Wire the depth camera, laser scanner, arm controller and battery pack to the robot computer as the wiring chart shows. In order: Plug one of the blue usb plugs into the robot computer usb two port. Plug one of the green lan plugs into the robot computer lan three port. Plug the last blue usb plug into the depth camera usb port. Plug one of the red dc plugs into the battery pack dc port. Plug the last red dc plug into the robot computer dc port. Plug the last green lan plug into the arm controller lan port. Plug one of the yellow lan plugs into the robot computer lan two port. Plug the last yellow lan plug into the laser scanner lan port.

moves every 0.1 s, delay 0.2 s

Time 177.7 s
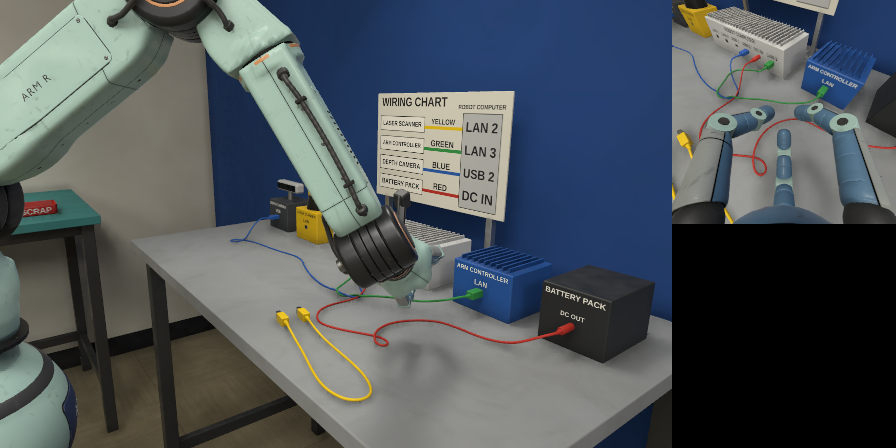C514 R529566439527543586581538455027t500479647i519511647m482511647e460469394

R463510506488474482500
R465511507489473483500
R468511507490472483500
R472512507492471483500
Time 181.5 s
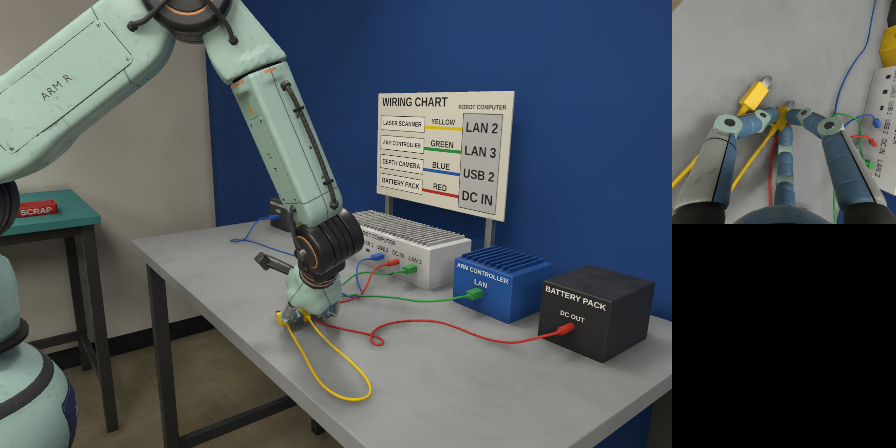C514 R488590457482571568576465555013t500484647i509505647m487509647e458469410

Rt500506497i492496495m508494496
R500500500t500507497i491495495m508494496
R500497500t500507497m508494495
R500492499t500508497i490494494m509493495
R500483499t500507497i493495495
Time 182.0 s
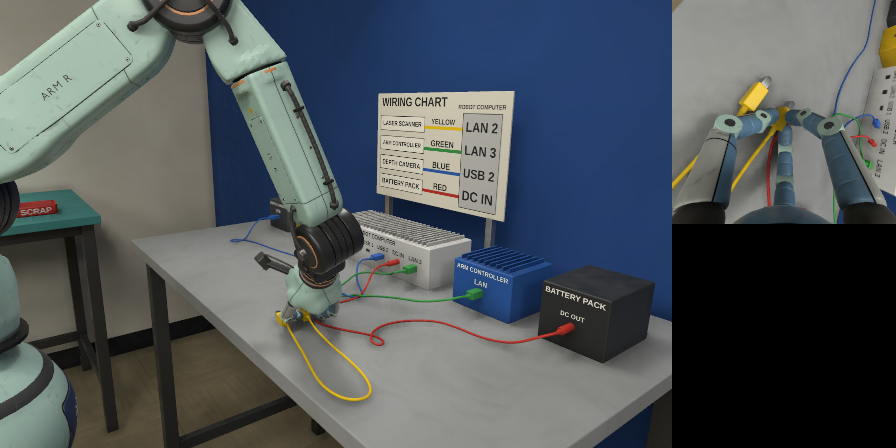C514 R488590457482571568576465555010t500485646i508505646m489508646e458469410

R500475500t500505498i497498499m506494497
R500473501i498499499
R500475501
R500482500500500500500t500506497m506494496
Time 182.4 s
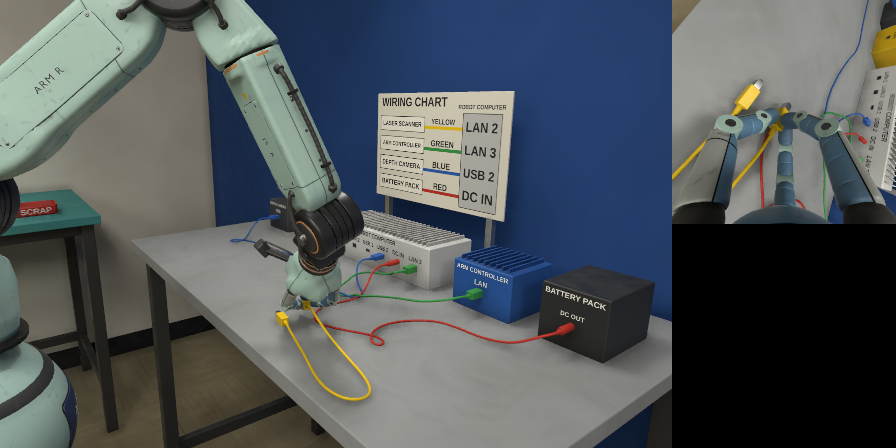C514 R488584457483571568576465555006t500485646i504502644m489508646e454465409

R500489500
R500495500
hold
hold
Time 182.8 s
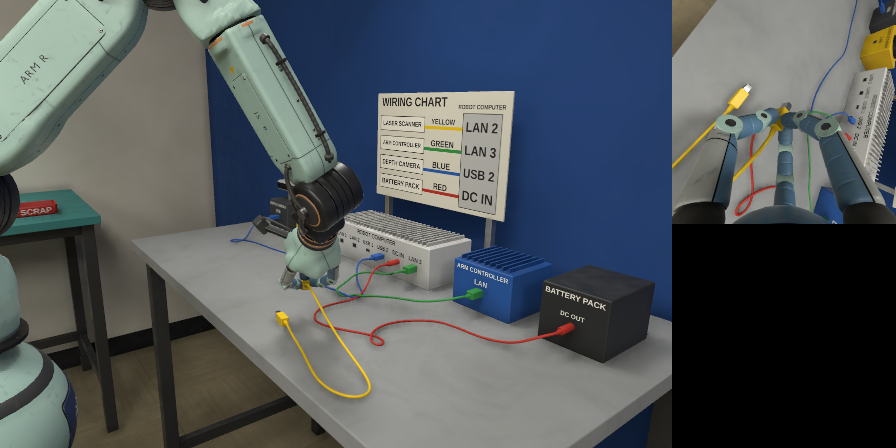C514 R488575457483571568576465555007t500485646i504502644m489508646e449459408

R500497502501503502500
R501495504502508504500
R501492507503512507500
R501490511505515510500
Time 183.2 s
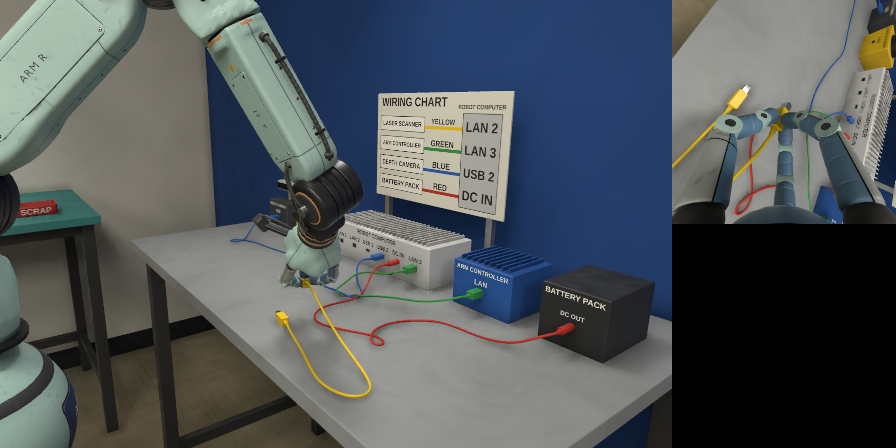C514 R488574457483570569577466554007t500485646i504502644m489508646e449459408

R501490517506518513500i499500499m506493496
R501492521507520515500
R502493525508520516500
R503494529509520517500t500507497i497499499m507492495
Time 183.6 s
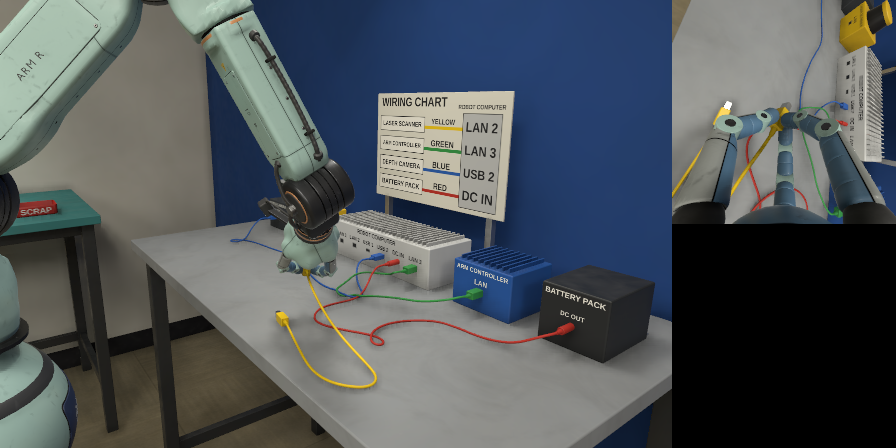C514 R488570462489564576591476533007t500485646i504502644m489508646e447458409

R502496531509518518500t500508496i496498498m508491494
R502499534509517519500m509491494
R504503537509517519500
R505506540510516520500
